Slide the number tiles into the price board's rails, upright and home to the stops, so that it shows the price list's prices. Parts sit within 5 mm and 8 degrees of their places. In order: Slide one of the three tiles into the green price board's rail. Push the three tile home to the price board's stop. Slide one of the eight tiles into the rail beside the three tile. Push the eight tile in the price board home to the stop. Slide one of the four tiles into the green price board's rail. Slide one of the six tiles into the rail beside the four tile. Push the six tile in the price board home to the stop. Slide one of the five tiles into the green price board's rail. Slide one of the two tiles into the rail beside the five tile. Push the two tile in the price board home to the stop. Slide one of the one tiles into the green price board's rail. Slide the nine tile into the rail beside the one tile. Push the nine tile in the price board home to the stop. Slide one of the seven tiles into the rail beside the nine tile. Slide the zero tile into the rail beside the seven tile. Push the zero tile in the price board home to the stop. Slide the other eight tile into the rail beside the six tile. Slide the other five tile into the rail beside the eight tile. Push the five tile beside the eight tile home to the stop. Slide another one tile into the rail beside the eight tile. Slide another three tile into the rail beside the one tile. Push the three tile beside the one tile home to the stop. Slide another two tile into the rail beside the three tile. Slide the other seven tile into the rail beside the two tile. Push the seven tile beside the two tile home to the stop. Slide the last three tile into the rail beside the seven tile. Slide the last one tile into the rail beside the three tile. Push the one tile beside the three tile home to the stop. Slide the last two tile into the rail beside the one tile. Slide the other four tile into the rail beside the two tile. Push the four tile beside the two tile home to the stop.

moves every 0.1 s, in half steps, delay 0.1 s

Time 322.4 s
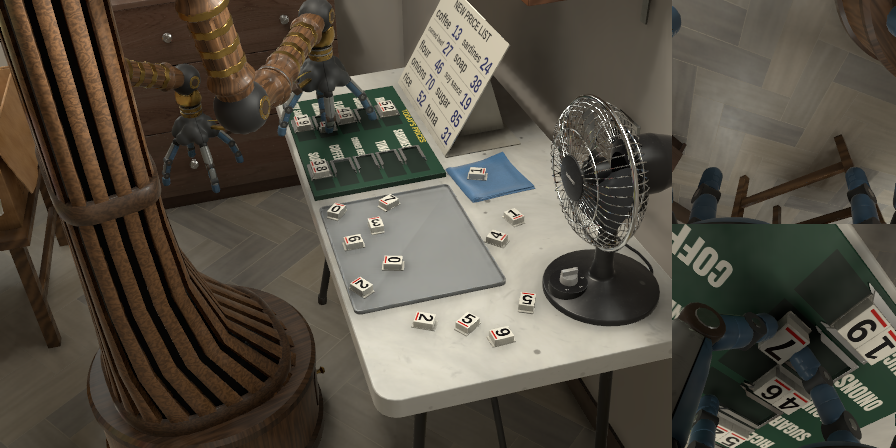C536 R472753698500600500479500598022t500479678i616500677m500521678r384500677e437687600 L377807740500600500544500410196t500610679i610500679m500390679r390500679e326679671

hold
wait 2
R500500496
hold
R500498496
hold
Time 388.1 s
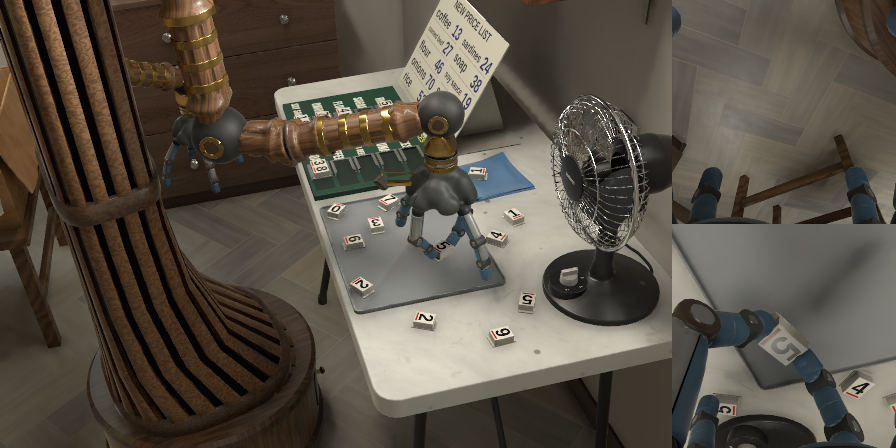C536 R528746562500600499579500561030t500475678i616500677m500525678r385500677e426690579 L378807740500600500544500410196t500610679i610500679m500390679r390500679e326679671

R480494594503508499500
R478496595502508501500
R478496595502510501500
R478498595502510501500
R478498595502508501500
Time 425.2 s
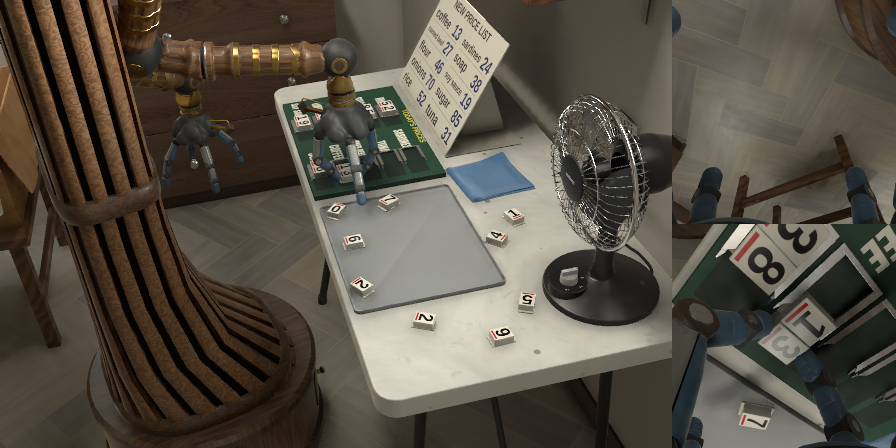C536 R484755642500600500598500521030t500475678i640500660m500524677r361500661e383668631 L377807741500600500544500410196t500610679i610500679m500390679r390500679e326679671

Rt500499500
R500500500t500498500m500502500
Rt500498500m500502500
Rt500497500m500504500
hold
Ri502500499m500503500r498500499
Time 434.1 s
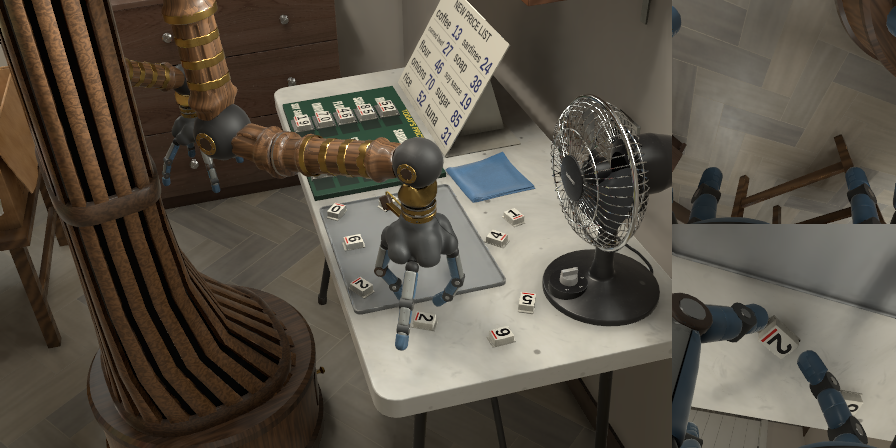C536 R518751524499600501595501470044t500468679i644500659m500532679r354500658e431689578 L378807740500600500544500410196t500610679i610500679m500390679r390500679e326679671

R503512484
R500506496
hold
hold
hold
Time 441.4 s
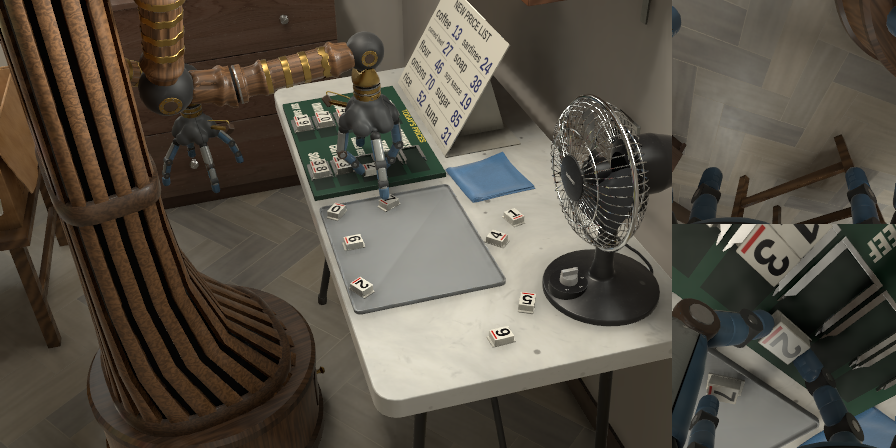C536 R498753644500600501598500521030t500475678i616500677m500524678r385500677e399681614 L378807741500600500544500410196t500610679i610500679m500390679r390500679e326679671

Ri513500492r488500493
Ri513500491r488500492
Ri512500491r488500492
Ri510500492r489500492
Rr492500494
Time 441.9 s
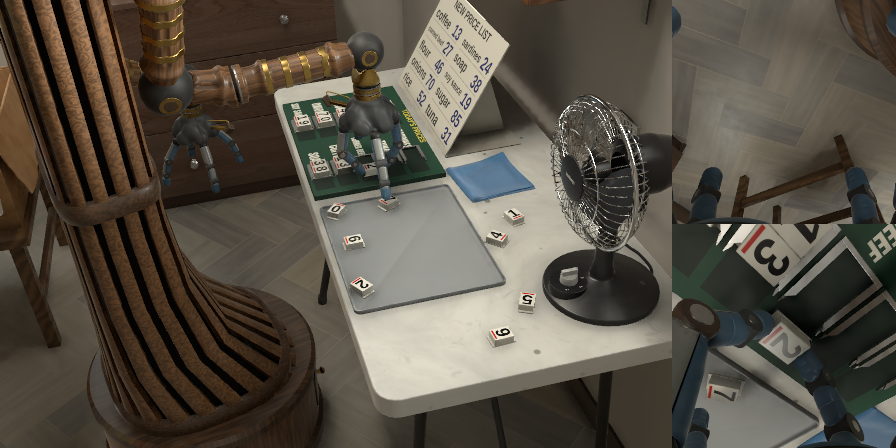C536 R498753644500600501598500521030t500475678i636500664m500524678r366500665e399681614 L378807741500600500544500410196t500610679i610500679m500390679r390500679e326679671

hold
hold
R500500500
R497504501
R497506501
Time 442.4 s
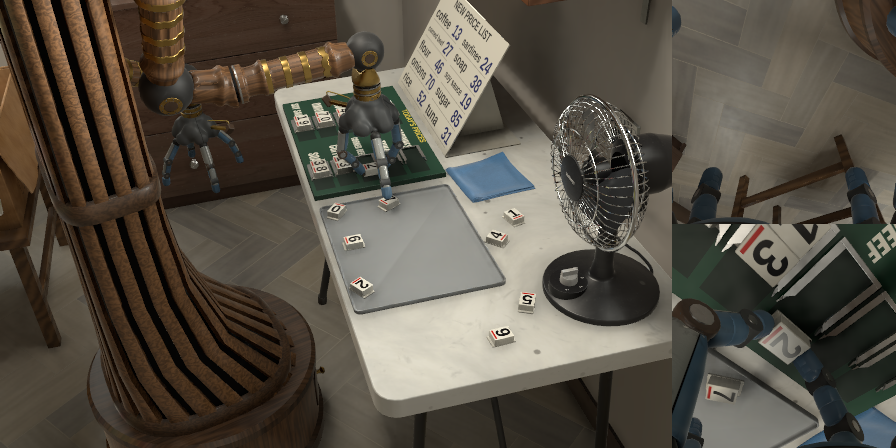C536 R498753644500600501598500521030t500475678i639500661m500524678r360500661e399681614 L377807741500600500544500410196t500610679i610500679m500390679r390500679e326679671

R497506501
R498506499
R499506497
hold
R499500497
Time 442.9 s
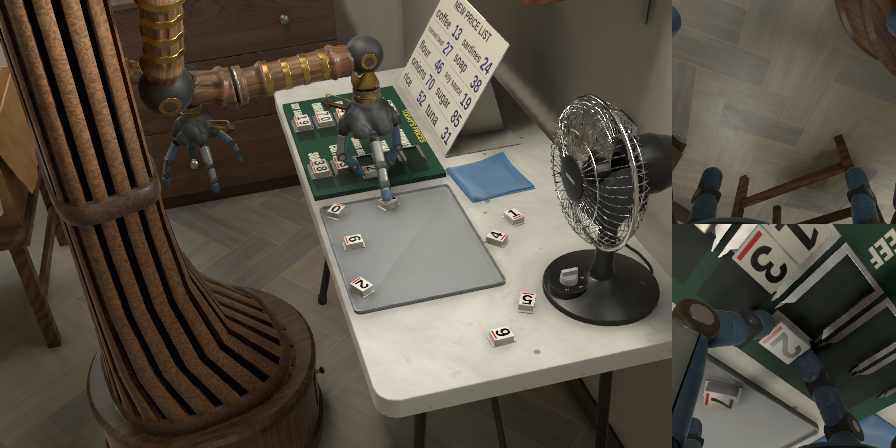C536 R498755644500600501598500521030t500475678i639500661m500524678r360500661e399681613 L377807741500600500544500410196t500610679i610500679m500390679r390500679e326679671

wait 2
Rt500511495m500485493
Rt500504499i501500500m500495498
Rt500499500i500499500m500501500
Ri499500500
Rt500498499i499500500m500501499
Rt500498499m500502499
Rt500496500i502500499m500504500
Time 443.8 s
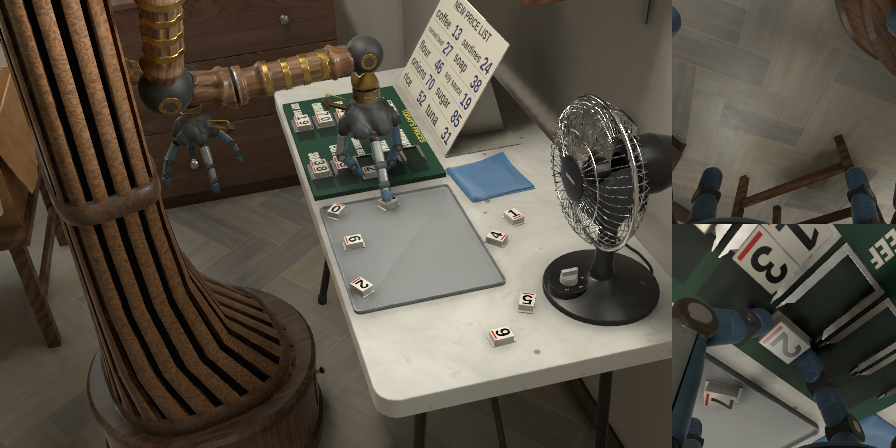C536 R498755644500600501598500521035t500472678i637500662m500527678r360500661e398681613 L377807741500600500544500410196t500610679i610500679m500390679r390500679e326679671

Rt500497500
R499498497i504500498r497500499
R499492497t500499501i504500498m500502501r496500498
R498486499i501500500r496500498
R498480499t500499501i500500501
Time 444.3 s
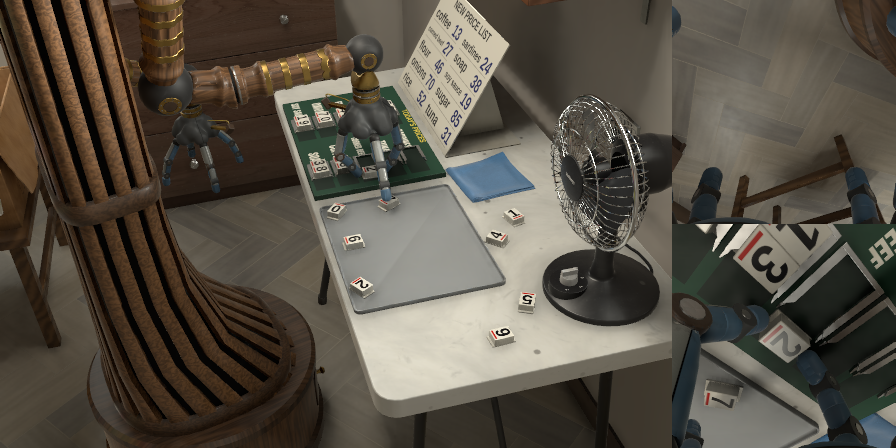C536 R498754644500600501598500521042t500469678i642500659m500531679r356500659e398681614 L377807741500600500544500410196t500610679i610500679m500390679r390500679e326679671

R499476497498498499500i501500500m500501500r499500499
R503476488500494500500e502500501
R507478479502490501500i503500498
R512484464502484501500i503500498r499500499
R515492447502478501500
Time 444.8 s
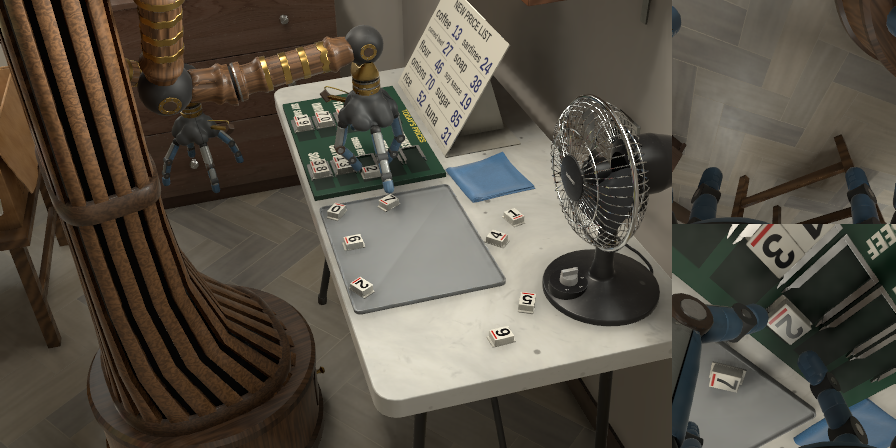C536 R499748642500600501596500527044t500468679i645500658m500532679r355500658e399682612 L377807741500600500544500410196t500610679i610500679m500390679r390500679e326679671

R518498436501472503500
R519500432501468503500
R521504433504468502500e518510475
R519508436504470502500
R515514446502476501500
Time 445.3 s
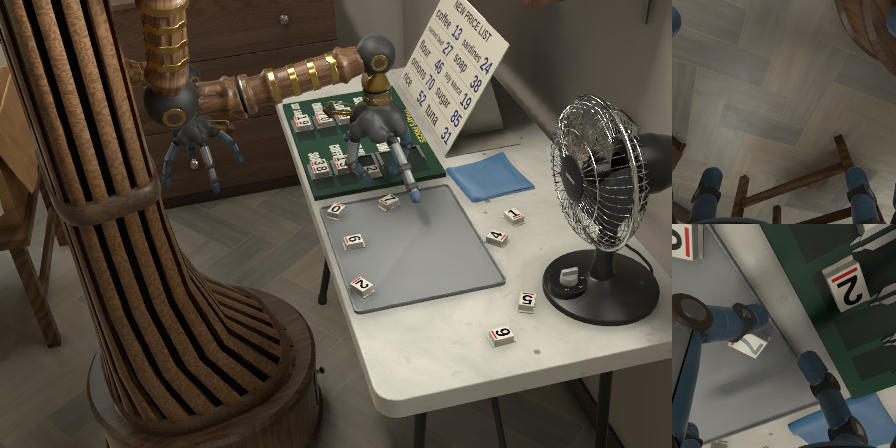C536 R504748624498600503585500553044t500468679i646500657m500532679r354500657e403685604 L377807740500600500544500410196t500610679i610500679m500390679r390500679e326679671

R510518457502482501500
R508518473500490500500
R504514486500496500500
R501508494500498500500
hold
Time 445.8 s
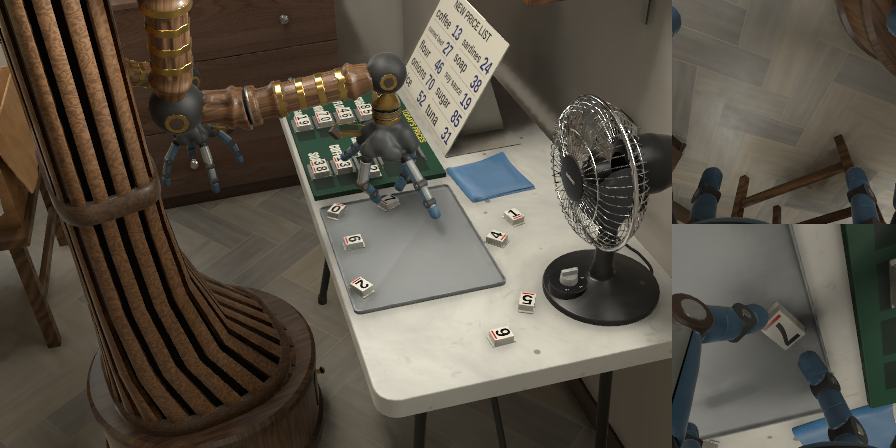C536 R506752617497600504578500563044t500468679i646500657m500532679r354500657e405686601 L378807740500600500544500410196t500610679i610500679m500390679r390500679e326679671

hold
hold
R498504499
R500512500
R501514498
R499514497
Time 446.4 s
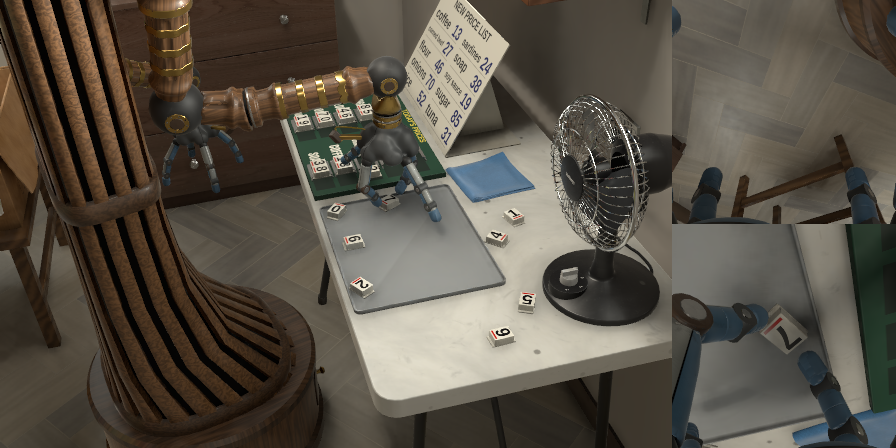C536 R507755616497600504577500563044t500468679i646500657m500532679r354500657e405686601 L378807740500600500544500410196t500610679i610500679m500390679r390500679e326679671

R499514497500502500500
R499514497
hold
hold
hold
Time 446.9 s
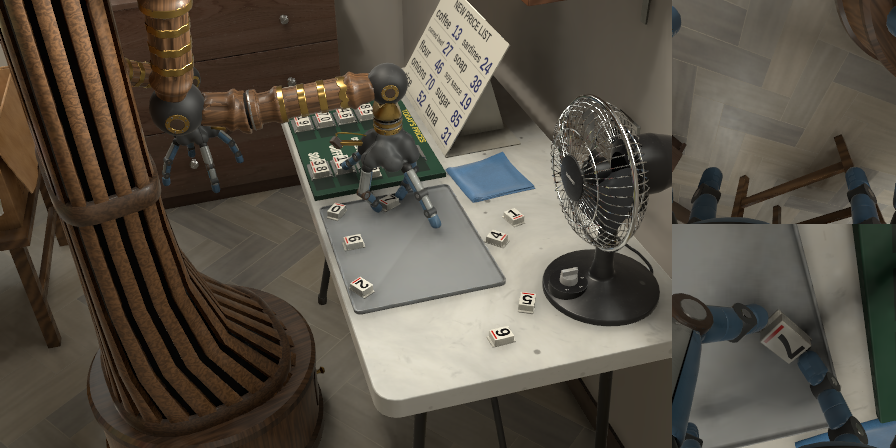C536 R507757616497600504578500563044t500468679i646500657m500532679r354500657e405686601 L378807740500600500544500410196t500610679i610500679m500390679r390500679e326679671

Rt500505500m500495500
hold
Rt500506500m500495500
Rt500504498m500495498
Rt500511494i496500503m500484492r506500505
Rt500516491i492500507m500476487r508500506
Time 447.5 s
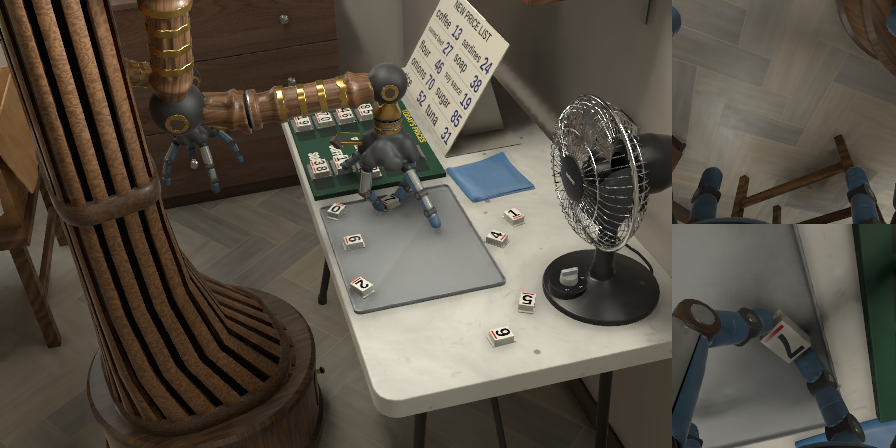C536 R507757616497600504578500563033t500474679i646500657m500527679r354500657e405686601 L378807740500600500544500410196t500610679i610500679m500390679r390500679e326679671

R498496499r508500506
R499490497t500518491i492500506m500474485r508500506e499498506
R499484497t500518490i492500506m500474485r508500506
R500478500i492500506r508500505
R500476500t500517491i492500505m500475486r508500505
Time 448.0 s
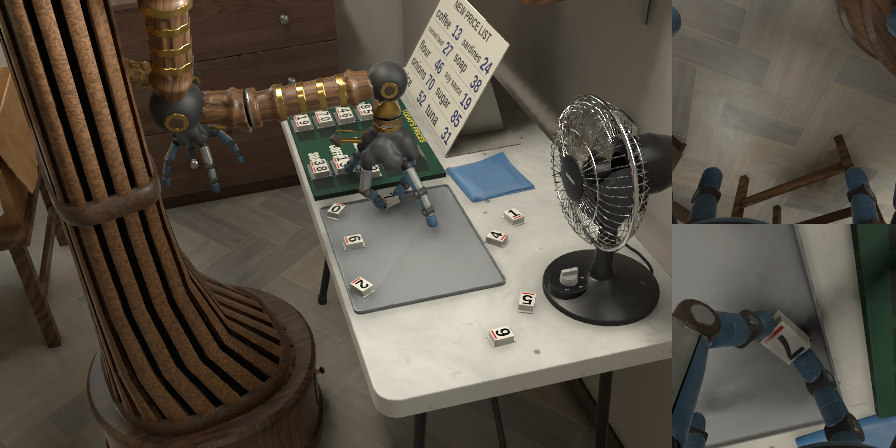C536 R506755616497600504578500562030t500476678i634500667m500525678r367500667e405686602 L378807740500600500544500410196t500610679i610500679m500390679r390500679e326679671

R501474498t500516491i493500505m500476486r508500505
R498476504500504500500i496500502m500476487r508500504
R494478513500510500500t500516492i496500502r508500504
R489482524500516500500i500500499r508500504
R488486532500522500500
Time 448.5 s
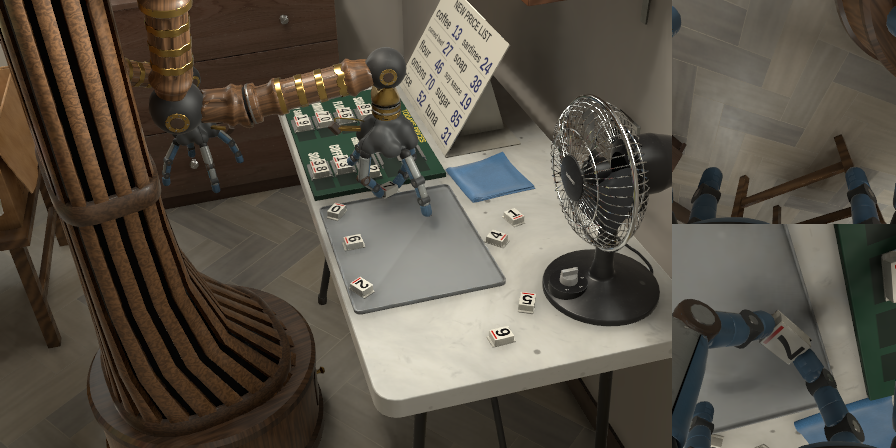C536 R506749618498600504581500558030t500476678i622500675m500525678r379500674e404685603 L378807740500600500544500410196t500610679i610500679m500390679r390500679e326679671

R485490539500528500500t500515492m500477488r504500503e487492525
R483496543500532500500t500514492m500479488r503500502
R482500545500532500500t500514493m500480489
R484504541500528500500t500513493
R485512535503524499500m500481490e483488529
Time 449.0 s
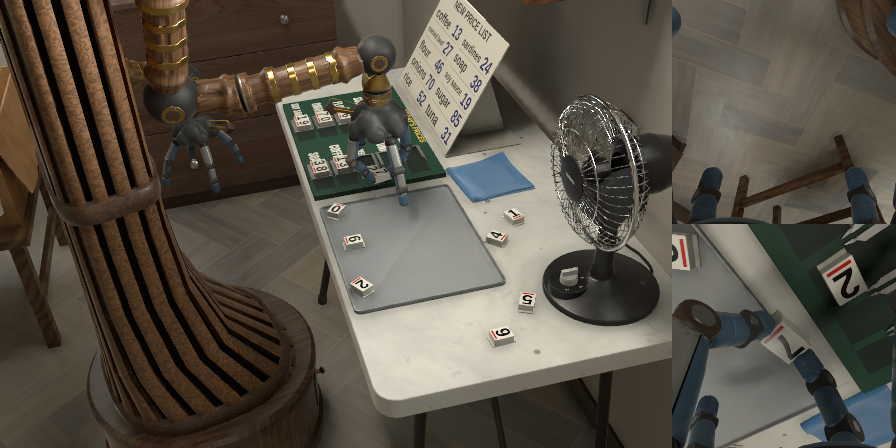C536 R502747630498600504594500533030t500476678i622500675m500525678r384500677e401683609 L378807741500600500544500410196t500610679i610500679m500390679r390500679e326679671

R489520526503520499500
R491520516500512500500
R498516505
R500512500
R499506497
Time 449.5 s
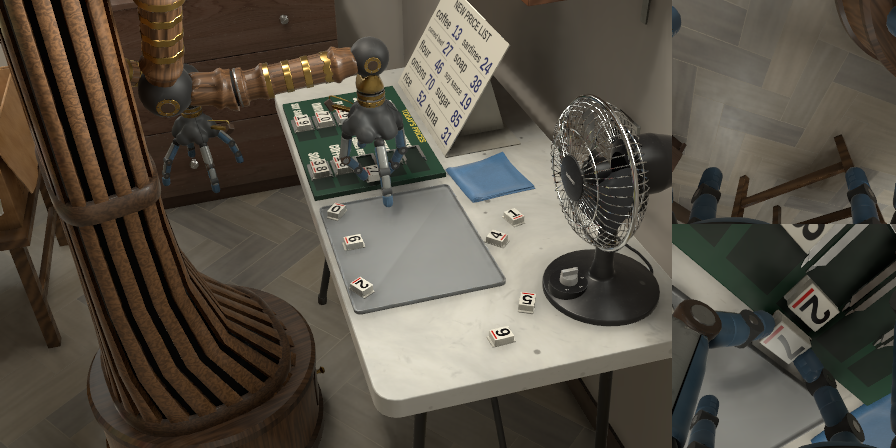C536 R500752636499600504598500521030t500476678i622500675m500525678r384500677e399682612 L377807741500600500544500410196t500610679i610500679m500390679r390500679e326679671

hold
hold
Rt500512494i507500496r491500494
Rr490500494
Ri507500495r488500493
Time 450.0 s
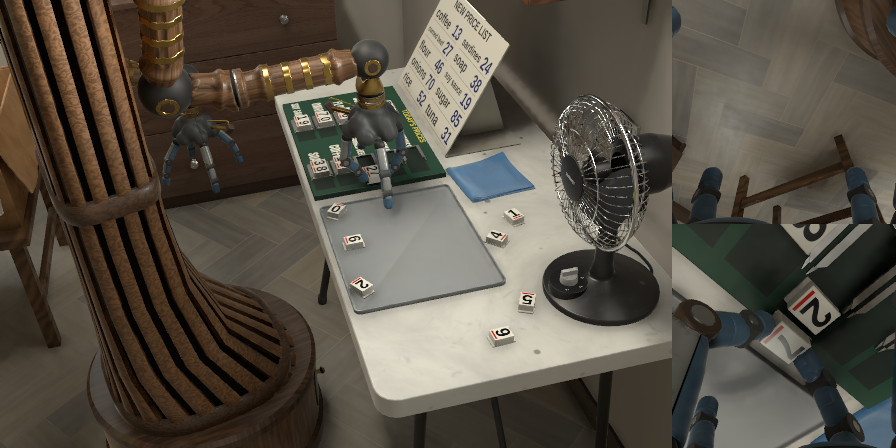C536 R500752636499600504598500522030t500475678i626500673m500525678r379500673e398682612 L377807741500600500544500410196t500610679i610500679m500390679r390500679e326679671

Ri507500495r487500492
Ri507500495r488500492
Ri507500495r490500492
Ri507500495r492500493
Ri507500495
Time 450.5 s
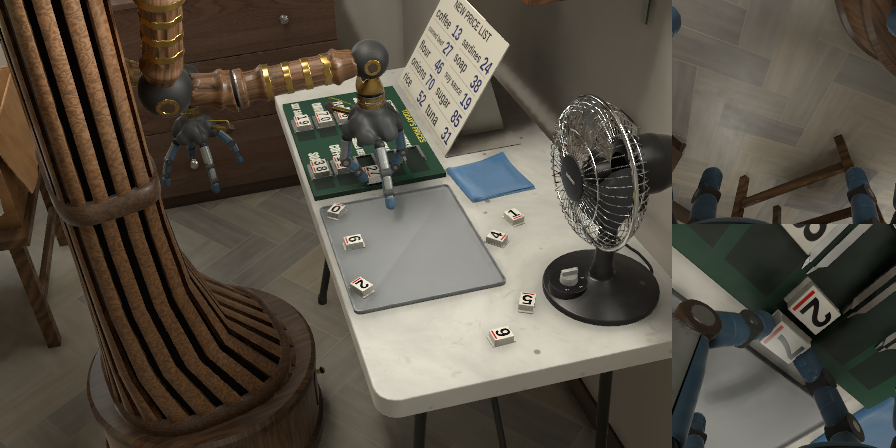C536 R500752635499600504598500522030t500475678i629500671m500525678r363500663e398682612 L378807741500600500544500410196t500610679i610500679m500390679r390500679e326679671

hold
hold
R500502500
R499504502500502500500
R499506502
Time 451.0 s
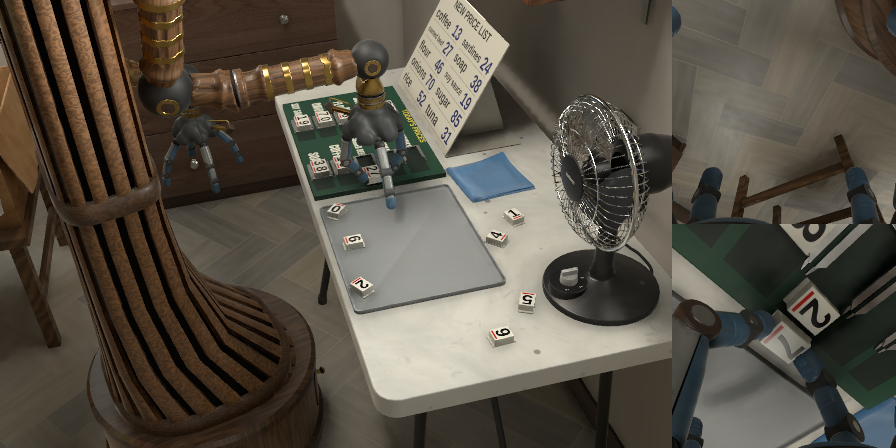C536 R500753636499600504598500521030t500475678i632500669m500525678r361500661e399682612 L377807741500600500544500410196t500610679i610500679m500390679r390500679e326679671

R498508504
R499506506
R498504510
R496502514
R495500517
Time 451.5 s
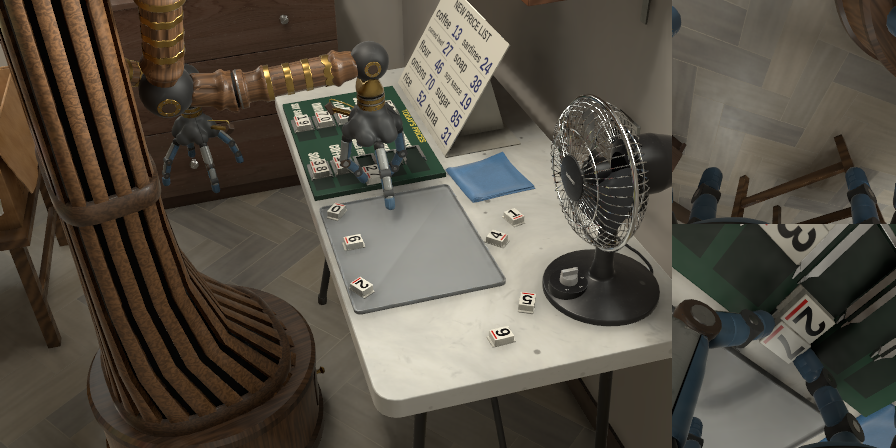C536 R499755638499600504598500521030t500475678i633500669m500525678r361500661e399682612 L378807741500600500544500410196t500610679i610500679m500390679r390500679e326679671

R494500519
R494500519
R495500517e498494510
R496500514
R497500507
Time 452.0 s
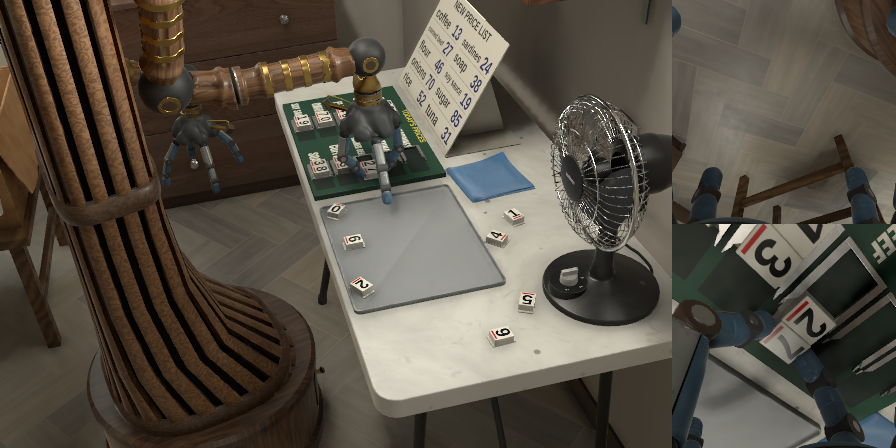C536 R498755644499600504598500521030t500475678i633500669m500525678r361500661e398681614 L377807740500600500544500410196t500610679i610500679m500390679r390500679e326679671

hold
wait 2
Rt500506497m500490495
Rt500499500i501500500m500499500r500500501
Rm500501500r500499500
Rt500499500m500502500r501500500
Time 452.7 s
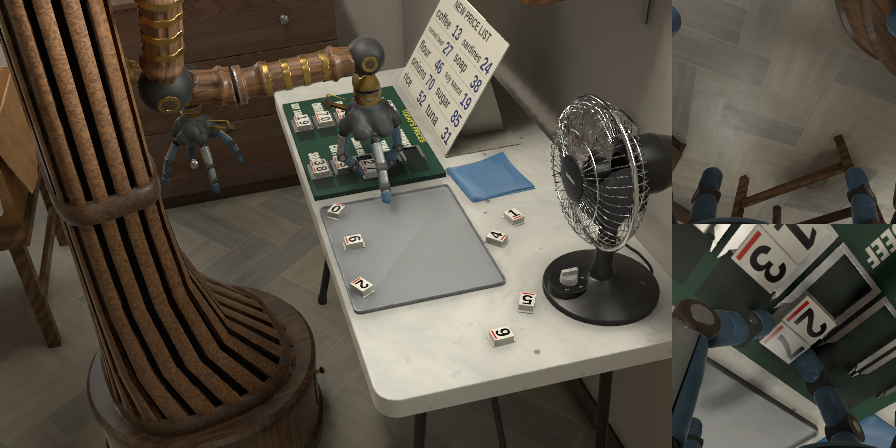C536 R498755644499600504598500521032t500474678i633500668m500526678r360500661e398681614 L377807741500600500544500410196t500610679i610500679m500390679r390500679e326679671

Rt500498500i500500501m500502500
Rt500497500m500503500r499500500
Rt500496500i500500501m500503500r498500499
Ri504500497m500503500r497500499
Rt500497500i508500494r498500499
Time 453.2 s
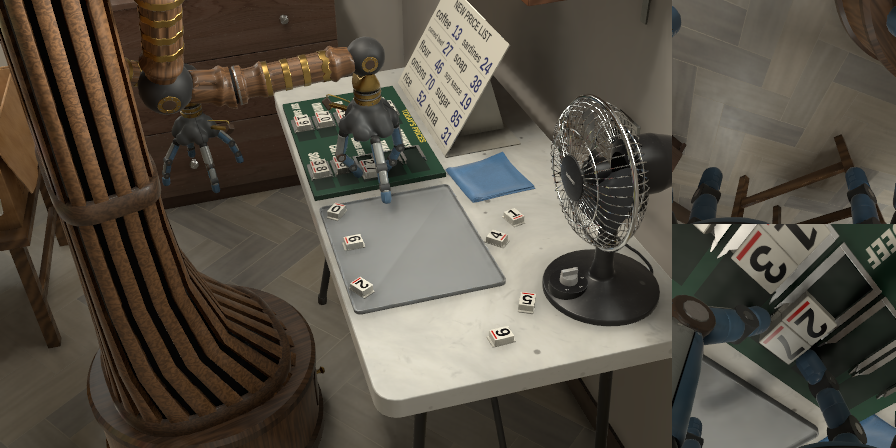C536 R498755644499600504598500521041t500470678i633500668m500530678r360500661e398681614 L377807741500600500544500410196t500610679i610500679m500390679r390500679e326679671

Ri510500492m500502500r499500500
R501498494i507500494r499500500
R503498488i505500495r499500500
R504498480498500499500i505500496r498500499
R504498471495500498500r497500498
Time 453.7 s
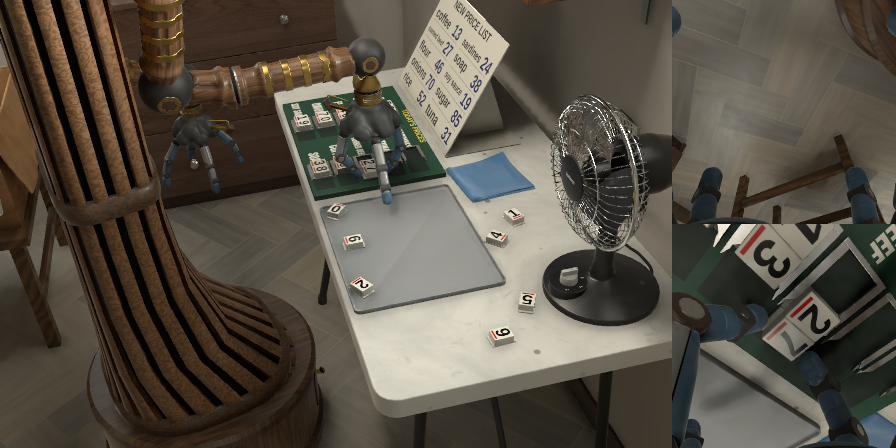C536 R499755642499600503598500521045t500468678i640500663m500532678r357500660e398681614 L377807741500600500544500410196t500610679i610500679m500390679r390500679e326679671

R505498469495500498500
R502498475i505500496
R501498483497500501500
hold
hold
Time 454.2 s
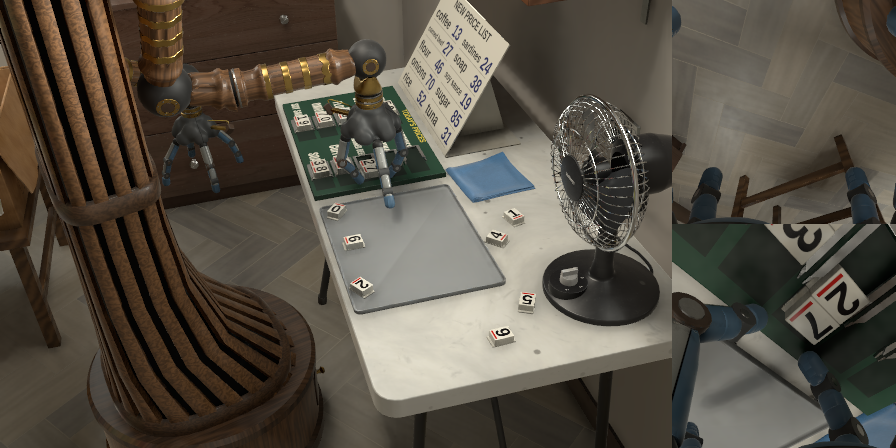C536 R499754637500600500598500521045t500468678i646500658m500532678r354500658e398681612 L377807740500600500544500410196t500610679i610500679m500390679r390500679e326679671

R501500498
hold
Rt500505500m500496500
Rt500510500m500490500
Rt500511500m500489500
Rt500511500m500489500
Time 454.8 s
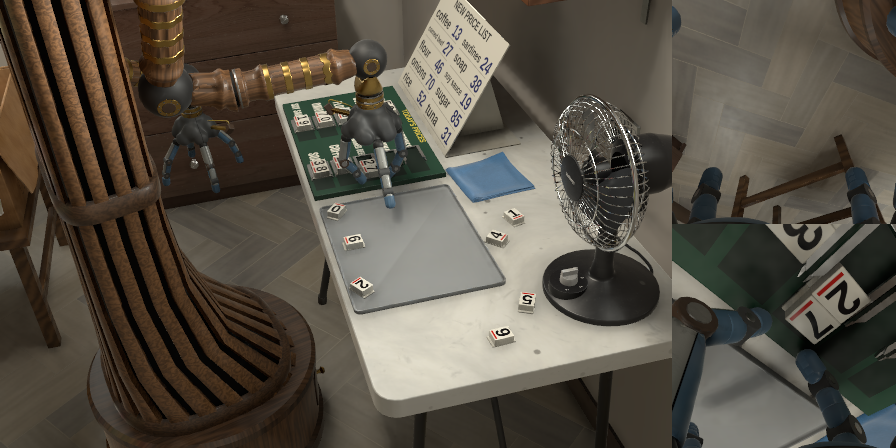C536 R499755637500600500598500521029t500476679i646500657m500525679r354500658e399681612 L377807741500600500544500410196t500610679i610500679m500390679r390500679e326679671

Rt500510500m500488500
Rt500507497i498500502m500489495r502500502
Rt500501500i500501500m500499500r499500500
Rt500501500i500501500m500499500
Rt500511495i498500502m500485492r502500501
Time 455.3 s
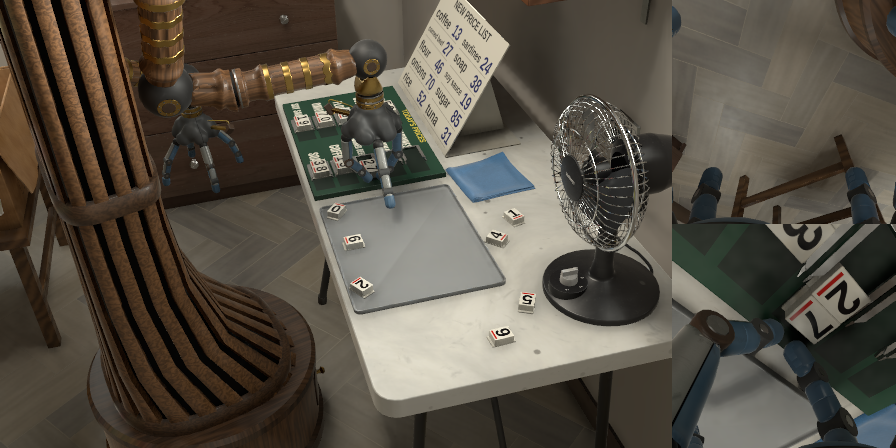C536 R499755637500600500598500521011t500485678i645500659m500515678r354500658e399681612 L377807741500600500544500410196t500610679i610500679m500390679r390500679e326679671

Rt500500501i501500499m500500501r500500499
Rt500503498i501499499m500495497r499500499
Rt500511493i498500501m500484489r499500499
Rt500500501i502500498m500501500r495500496
Rt500507496i500500499m500490494r498500498
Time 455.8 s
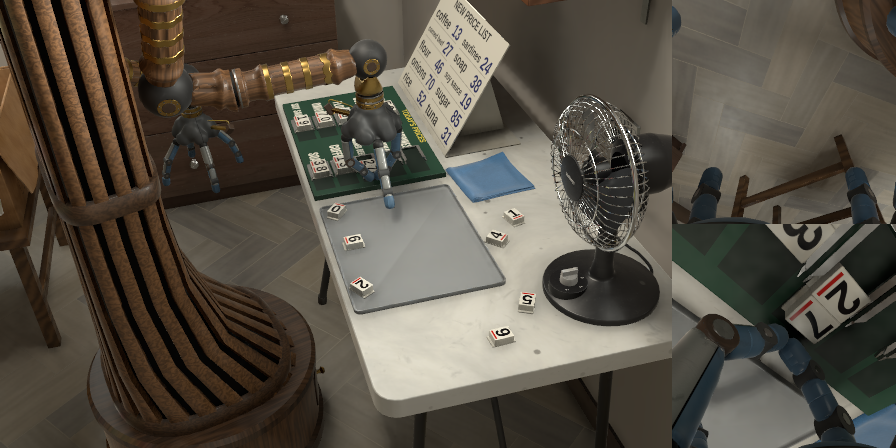C536 R499755637500600500598500521000t500491675i640500662m500507674r359500662e399681612 L377807741500600500544500410196t500610679i610500679m500390679r390500679e326679671

Rt500515489i499500501m500478484r501500501
Rt500518487i494500504m500475481r506500505
R497498501t500515490i493500505m500479485r508500506
R497498507t500514491i493500505m500480486r508500506
R494498513t500513491i492500505m500481487r506500504
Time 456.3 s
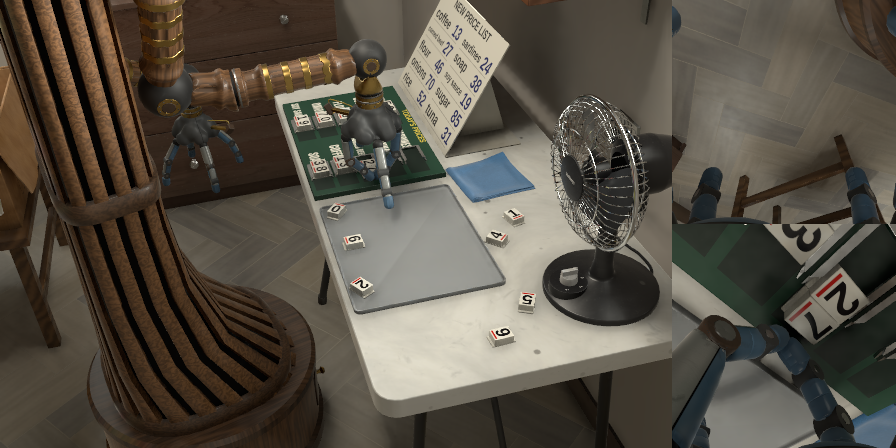C536 R499754638500600500598500521000t500492675i633500668m500506673r366500668e398681612 L377807740500600500544500410196t500610679i610500679m500390679r390500679e326679671

R495498517i492500505m500482487r505500503
R496498520t500495504i515500488m500508506r486500488
R496500520t500499501i515500489m500501501r487500490
R493500521t500506496i507500495m500492495r495500496
R492500518t500510494i493500505m500487492r508500506e495496511
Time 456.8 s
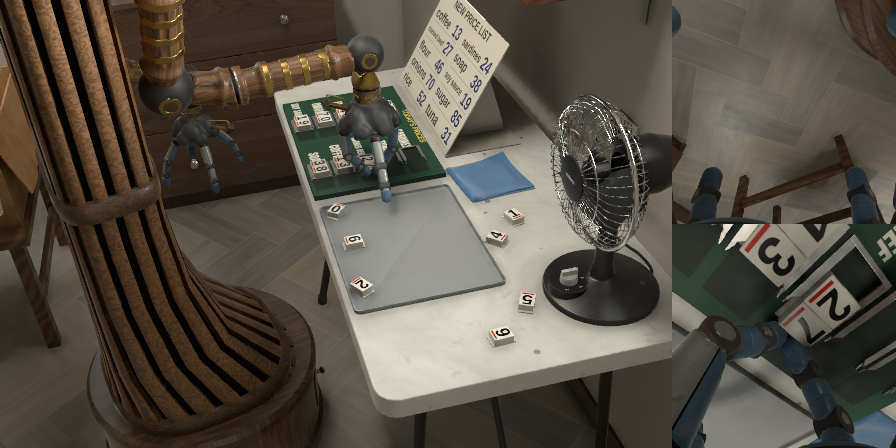C536 R498754644500600500598500521000t500491676i641500662m500507675r358500661e399681613 L378807741500600500544500410196t500610679i610500679m500390679r390500679e326679671

R495500517t500506497i492500506m500492496r508500506
R495498515t500495503i508500493m500507504r492500493
R497498512i511500491
R498500510
R498500505
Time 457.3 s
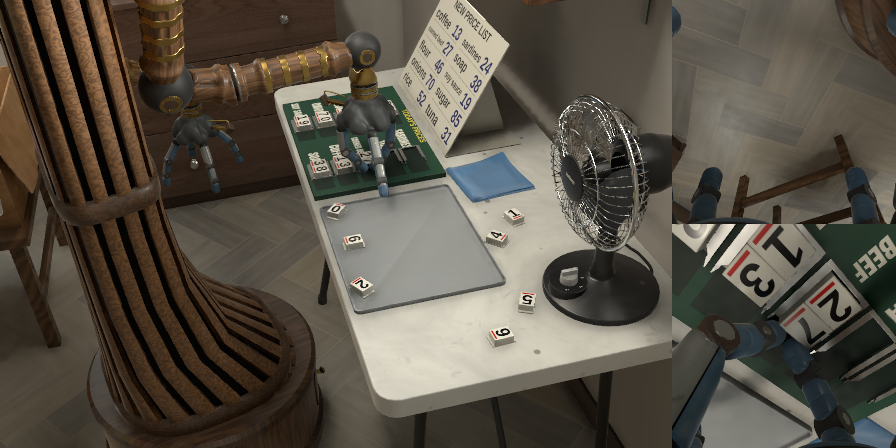C536 R497754648500600500598500521005t500487678i645500659m500512678r356500658e399681614 L378807741500600500544500410196t500610679i610500679m500390679r390500679e326679671

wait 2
Rm501501501
hold
R499498497
R500494496
R500490496t500499501
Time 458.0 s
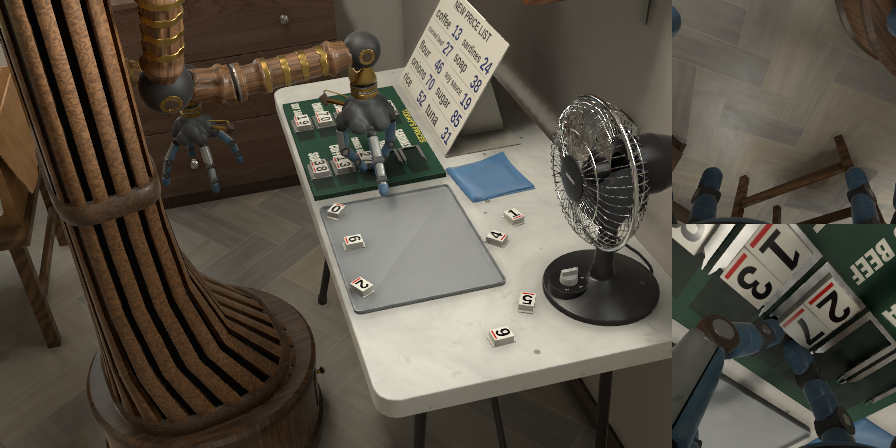C536 R497754648500600500598500521007t500487679i646500658m500513679r354500657e398681614 L378807741500600500544500410196t500610679i610500679m500390679r390500679e326679671

R500484496
R500482496
R500486496t500501500
R499492497
hold
